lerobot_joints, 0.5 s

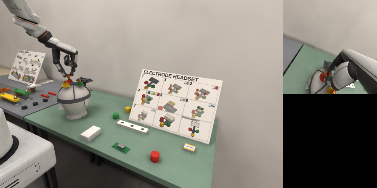R joints -41 10 116 -65 53 81, 548 270 999, 4 -1 -100, 94 -34 4, 5, tips 22 48 176, 23 84 178, 9 64 89, -15 61 80, -31 60 72. Torso joints 531. Base. Camera -18 -454 1210, 84 41 -36, 45 -89 4
{"j1.pos": -40.7, "j2.pos": 10.0, "j3.pos": 115.7, "j4.pos": -64.9, "j5.pos": 52.7, "j6.pos": 81.2, "grip.pos": 3, "thumb_x.pos": 22.1, "thumb_y.pos": 48.0, "thumb_z.pos": 176.0, "index_x.pos": 22.7, "index_y.pos": 83.7, "index_z.pos": 177.6, "middle_x.pos": 9.4, "middle_y.pos": 64.0, "middle_z.pos": 88.9, "ring_x.pos": -14.7, "ring_y.pos": 60.7, "ring_z.pos": 79.6, "little_x.pos": -31.2, "little_y.pos": 59.8, "little_z.pos": 71.9, "t1.pos": 530.5, "forward.pos": 0.0, "left.pos": 0.0, "turn_left.pos": 0.0}

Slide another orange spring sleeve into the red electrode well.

{"j1.pos": -39.2, "j2.pos": 8.1, "j3.pos": 120.7, "j4.pos": -66.4, "j5.pos": 44.3, "j6.pos": 90.4, "grip.pos": 0, "thumb_x.pos": 23.6, "thumb_y.pos": 58.8, "thumb_z.pos": 173.0, "index_x.pos": 24.1, "index_y.pos": 74.2, "index_z.pos": 174.6, "middle_x.pos": 9.3, "middle_y.pos": 64.1, "middle_z.pos": 89.1, "ring_x.pos": -14.2, "ring_y.pos": 60.5, "ring_z.pos": 79.3, "little_x.pos": -30.5, "little_y.pos": 59.8, "little_z.pos": 71.7, "t1.pos": 530.5, "forward.pos": 0.0, "left.pos": 0.0, "turn_left.pos": 0.0}
